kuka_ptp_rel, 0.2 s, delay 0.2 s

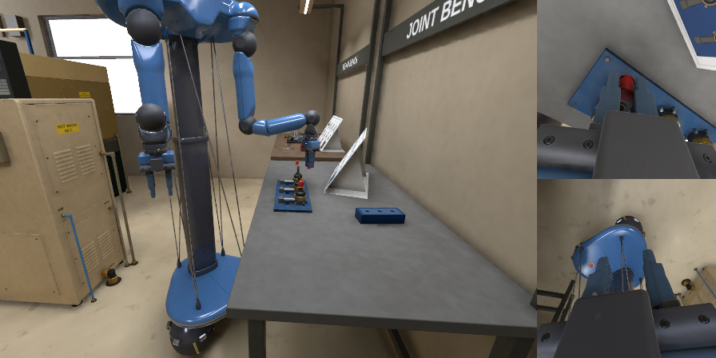R joints 20 -7 118 0 -111 0, 365 -317 148, 0 0 -100, -34 -94 0, 38. L joints 34 -5 108 0 -104 38, 351 397 108, 0 1 -100, 95 -31 0, 18. Torso joints 842. Base. Camera 1116 -533 424, -72 62 -31, 65 76 0

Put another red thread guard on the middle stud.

L: PTP_REL {A1 -8.01, A2 0.73, A3 1.22, A4 -0.08, A5 -2.07, A6 0.48}
L: GRIP(0.3)
